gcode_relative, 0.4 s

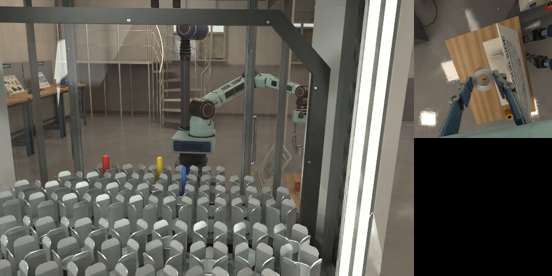R 563 -40 301, 1 -7 -100, -100 -2 -1, 51. Base. Camera 214 -1937 779, -8 97 -23, 100 8 2

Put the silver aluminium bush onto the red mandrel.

G91 G1 X-27.2 Y-22.6 Z33.5 A-0.4 B-0.1 C0.0 S41.6
